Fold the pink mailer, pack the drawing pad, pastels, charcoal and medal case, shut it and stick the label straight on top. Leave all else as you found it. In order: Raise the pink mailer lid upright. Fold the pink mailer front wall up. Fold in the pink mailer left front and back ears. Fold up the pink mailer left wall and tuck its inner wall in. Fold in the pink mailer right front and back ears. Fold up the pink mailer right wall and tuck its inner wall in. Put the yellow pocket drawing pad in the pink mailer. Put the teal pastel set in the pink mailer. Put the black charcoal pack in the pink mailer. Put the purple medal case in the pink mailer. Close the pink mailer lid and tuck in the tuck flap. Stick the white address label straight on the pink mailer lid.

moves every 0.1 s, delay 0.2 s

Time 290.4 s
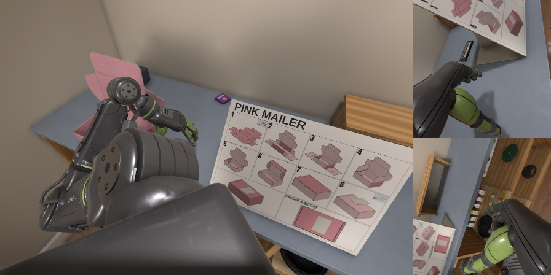C548 R602609186470513595583553519072t515488623i515606623m506544575r490541566l479539559e523594114 L479615348500600500401500490096t515511623i521395625m503395625r487394622l472397603e426602292 E566548

L547504519501516499500t500504497i500495497m500496497r500496498l499493495
L548505518500515499500t500506496i500494496m500494496r500495497l499492494
L549507516500513500500t500506497i500495497
L549508515501512499500t500505498i500494497m500495497r500495496l500496497
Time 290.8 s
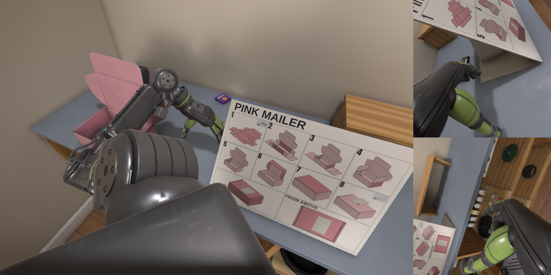C548 R602609186470513595583553519072t515488623i515606623m506544575r490541566l479539559e523594114 L500617356500600500401500517096t515515621i521391622m504390624r487389620l473394601e432598313 E566548

L549507513501511499500t498504498l500496497
L550507511500511499500t500504498i500495497m500495497r500495496l500496497
L551507511500511499500t499504498l499496496
L551508512500510499500t500504497i500496496m500495496r500495497l499493494
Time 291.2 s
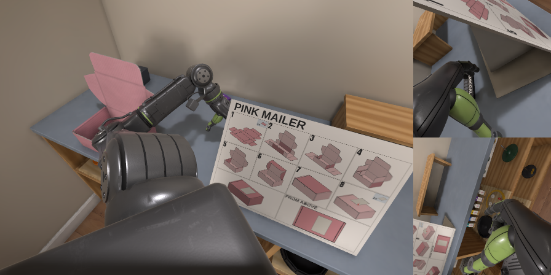C548 R602609186470513595583553519072t515488623i515606623m506544575r490541566l479539559e523594114 L521620362499600500406499535096t515522618i521384618m504384619r487383615l473390598e444593332 E566548

L549507512500509498500t498504497l499496496
L546506512500509498500t501503497l499496496
L531504507500506499500t501502499l499497497
L513501502501502499500
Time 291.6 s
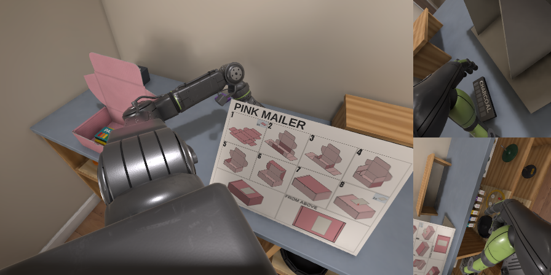C548 R601609186470513595583553519072t515488623i515606623m506544575r490541566l479539559e522594114 L542624368499600500413499550096t514527615i521379614m504378615r487378612l472384593e461587345 E566548

hold
hold
hold
hold
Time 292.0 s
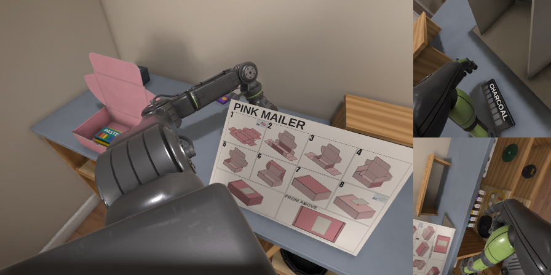C548 R601609186470513595583553519072t515488623i515606623m506544575r490541566l479539559e522594114 L550625370500600500416500554096t515529614i521379614m504378615r487377612l472383592e470588347 E566548

hold
L501499500
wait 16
L501502500i500499500
L502516500
L503530501
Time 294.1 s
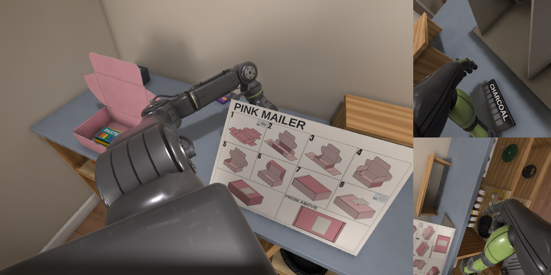C548 R601609186470513595583553519072t515488623i515606623m506544575r490541566l479539559e522594114 L550625370500600500416500554096t515529614i521379614m504378615r487377612l472382592e470588347 E566548

L502532501
L500524500
L500512499
L500503500
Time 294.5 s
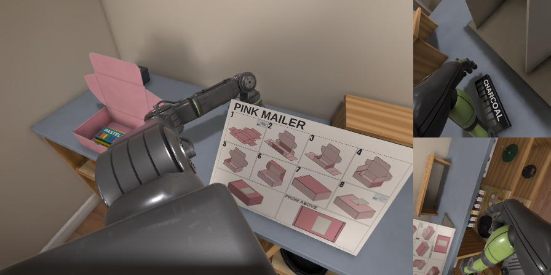C548 R601609186470513595583553519072t515488623i515606623m506544575r490541566l479539559e522594114 L551636370500600500416500554096t515529614i521378614m504377615r487377612l472382592e472592345 E566548

hold
Lt500496502i500506504m500504504r501505504l500505505
Lt500495503
Li500505504m500505504r500506504l500505504
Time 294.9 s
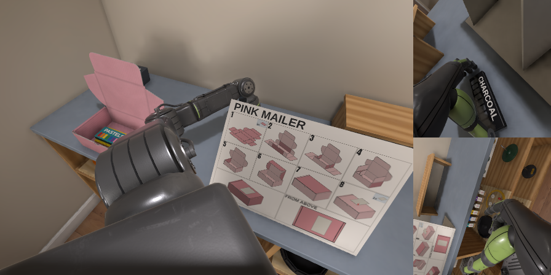C548 R601609186470513595583553519072t515488623i515606623m506544575r490541566l479539559e522594114 L551639370500600500416500554096t515529614i521378614m504378615r487378612l472383592e472593344 E566548

Lt500497502i500505503m500506504r500506504l500505503
Li500505503m500506503r500506503l500510506
Lt500497501i500506503m500506503r500506503
Lt500496502i500504503m500506503r500505503l500505503
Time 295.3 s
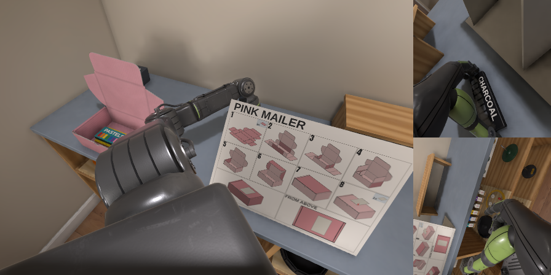C548 R601609186470513595583553519072t515488623i515606623m506544575r490541566l479539559e522594114 L551639370500600500416500554096t515523617i521386619m504384621r488386618l472393601e472593344 E566548

Lt500496502i500504502m500506503r500504503l500505503
L500500500t500496502i500505503m500506503r500505502l500505502
Lt501500500i500502501m500507503r500506501l500503501
Li500501500m500507502r500505500l500504502
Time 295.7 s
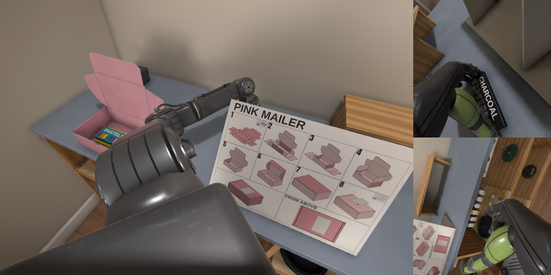C548 R601609186470512595583553519072t515488623i515606623m506544575r490541566l479539559e522594114 L551638370501600500416501554096t515519619i521390622m504388623r488392621l473404607e472593344 E566548

Lm500508501r500504500l500511502
Lt500499500r500504500l500510502
Lr500505500
Lt500494502i500504502m500499500r500499500l499486496
